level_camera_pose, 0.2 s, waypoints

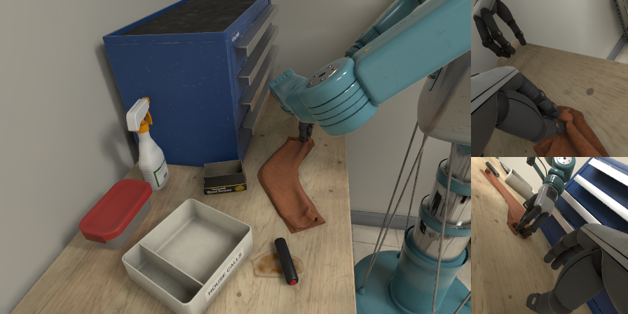R 275 450 942, -33 92 -21, -78 -39 -49, 51, tips 15 14 124, 21 79 125, 4 79 125. L 162 494 783, -1 100 0, -54 0 -84, 0, tips 15 -36 125, 21 -51 126, 4 -50 125. Base. Camera 512, -5 57 82, 100 9 0
R569613486467592479422461451051t500500500i500500500m500500500 L541624446499600500446500416000t500500500i500500500m500500500 B500500500

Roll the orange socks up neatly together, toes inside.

Rt500499500i500500501 L540623445501600503446503416000t502481494i499511496m500504498
